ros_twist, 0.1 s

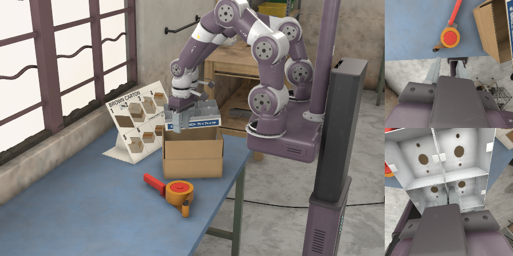R 464 -87 1050, 1 -16 -99, 54 -83 14, 7. L 382 161 1092, 0 0 -100, -14 -99 0, 40. Base. Camera -313 1468 1718, 41 -82 -39, -89 -45 2

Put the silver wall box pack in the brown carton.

right_twist: {linear: {x: 0.002, y: 0.005, z: 0.000}, angular: {x: 0.00, y: 0.00, z: 0.00}}
right_gripper: {position: 0.000}
left_twist: {linear: {x: 0.002, y: 0.005, z: -0.001}, angular: {x: 0.00, y: 0.00, z: 0.00}}
left_gripper: {position: 0.040}
cmd_vel: {linear: {x: -0.028, y: -0.030}, angular: {z: -0.07}}
